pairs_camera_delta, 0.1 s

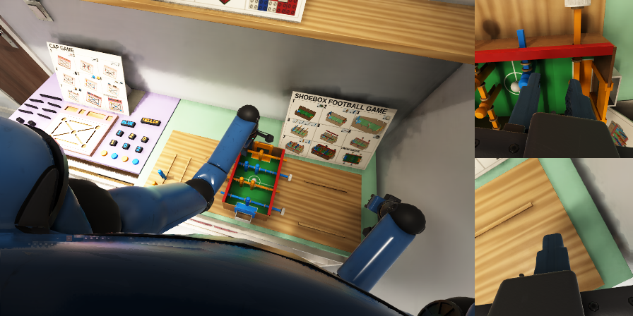R 478 162 739, 28 5 96, 83 49 -27, 0. L 40 -36 918, 1 47 88, 52 -75 40, 32. Base. Camera 923, 0 -48 -88

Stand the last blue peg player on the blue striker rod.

R: position x=+0 y=+0 z=+0 rotation rx=+0.0 ry=+0.1 rz=+0.0 grip=+1 | L: position x=-62 y=+14 z=-3 rotation rx=-0.6 ry=+5.3 rz=+10.8 | base forward=+0 left=+0 turn_left=+0.0
